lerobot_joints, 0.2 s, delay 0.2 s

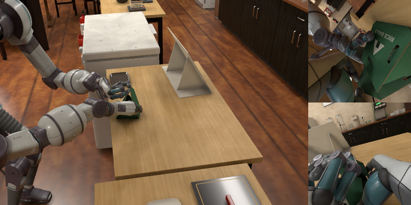R joints 77 44 -67 108 49 -33 73, 718 22 803, -8 74 -67, 99 11 0, 66, tips 21 -1 153, 21 117 154, 9 54 93. L joints 36 26 -28 119 4 -9 -76, 729 52 918, 97 6 25, -6 100 0, 9, tips 23 -37 133, 26 -77 135, 9 -56 80. Torso joints 395. Base. Camera 1062 -1297 1674, -14 84 -52, 99 15 -3
{"right_j1.pos": 76.6, "right_j2.pos": 44.2, "right_j3.pos": -66.5, "right_j4.pos": 107.5, "right_j5.pos": 49.3, "right_j6.pos": -32.8, "right_j7.pos": 72.7, "right_grip.pos": 56, "right_thumb_x.pos": 21.1, "right_thumb_y.pos": -1.0, "right_thumb_z.pos": 153.3, "right_index_x.pos": 21.4, "right_index_y.pos": 116.6, "right_index_z.pos": 154.3, "right_middle_x.pos": 8.6, "right_middle_y.pos": 54.5, "right_middle_z.pos": 93.1, "left_j1.pos": 36.3, "left_j2.pos": 25.5, "left_j3.pos": -27.8, "left_j4.pos": 119.2, "left_j5.pos": 3.6, "left_j6.pos": -9.4, "left_j7.pos": -76.4, "left_grip.pos": 8, "left_thumb_x.pos": 23.3, "left_thumb_y.pos": -37.0, "left_thumb_z.pos": 133.2, "left_index_x.pos": 26.4, "left_index_y.pos": -76.9, "left_index_z.pos": 135.5, "left_middle_x.pos": 8.5, "left_middle_y.pos": -55.9, "left_middle_z.pos": 79.6, "t1.pos": 394.9, "forward.pos": 0.0, "left.pos": 0.0, "turn_left.pos": 0.0}

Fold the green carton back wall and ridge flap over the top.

{"right_j1.pos": 76.6, "right_j2.pos": 44.2, "right_j3.pos": -66.5, "right_j4.pos": 107.5, "right_j5.pos": 49.3, "right_j6.pos": -32.8, "right_j7.pos": 72.6, "right_grip.pos": 56, "right_thumb_x.pos": 21.0, "right_thumb_y.pos": -0.9, "right_thumb_z.pos": 153.2, "right_index_x.pos": 21.3, "right_index_y.pos": 116.5, "right_index_z.pos": 154.3, "right_middle_x.pos": 8.6, "right_middle_y.pos": 54.6, "right_middle_z.pos": 92.7, "left_j1.pos": 36.2, "left_j2.pos": 25.5, "left_j3.pos": -27.8, "left_j4.pos": 119.2, "left_j5.pos": 3.6, "left_j6.pos": -9.3, "left_j7.pos": -76.4, "left_grip.pos": 18, "left_thumb_x.pos": 24.0, "left_thumb_y.pos": -27.8, "left_thumb_z.pos": 134.1, "left_index_x.pos": 25.2, "left_index_y.pos": -86.2, "left_index_z.pos": 135.4, "left_middle_x.pos": 8.5, "left_middle_y.pos": -54.9, "left_middle_z.pos": 85.6, "t1.pos": 394.9, "forward.pos": -0.1, "left.pos": 0.1, "turn_left.pos": 0.0}
